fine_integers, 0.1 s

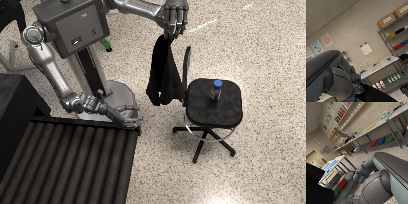R 799 -53 1118, 31 91 -27, 95 -32 0, 38, tips 18 28 148, 25 83 149, 5 84 149, -15 84 145, -33 87 130. L 809 136 1515, 42 -49 -77, -57 51 -64, 0, tips 17 -47 149, 25 -61 150, 5 -57 150, -15 -57 145, -33 -60 130. Camera 1396 -335 2145, -48 30 -82, 61 79 -7
79912,-5260,111826,-16789,-12038,-12670,3808,1779,2778,14777,2510,8336,14897,462,8397,14886,-1509,8404,14490,-3292,8687,13020,80850,13624,151460,-10908,25532,-9656,0,1710,-4678,14909,2468,-6063,14971,516,-5733,14951,-1501,-5702,14509,-3299,-5955,13022

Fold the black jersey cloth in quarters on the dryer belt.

79909,-5256,111829,-16788,-12038,-12670,3830,1793,2750,14780,2506,8313,14894,466,8405,14883,-1505,8390,14485,-3288,8707,13020,80846,13629,151473,-10908,25528,-9666,0,1921,-6585,14252,2446,-5125,14590,550,-5237,14713,-1501,-5696,14510,-3225,-6022,13015
